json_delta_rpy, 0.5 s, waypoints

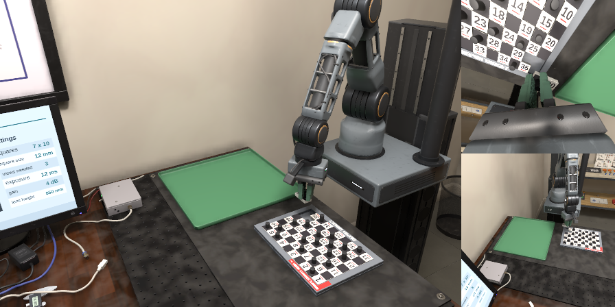R 368 116 864, 1 0 -100, 60 -80 1, 11. Base. Camera 936 817 1441, -39 -80 -45, -89 46 -4

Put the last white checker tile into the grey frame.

{"arm": {"position": {"x": 4.6, "y": 24.9, "z": -30.9}, "rotation": {"roll": 0.2, "pitch": 0.0, "yaw": 0.5}, "grip": 0.00}, "base": {"forward": 0.3, "left": 0.0, "turn_left": 0.0}}
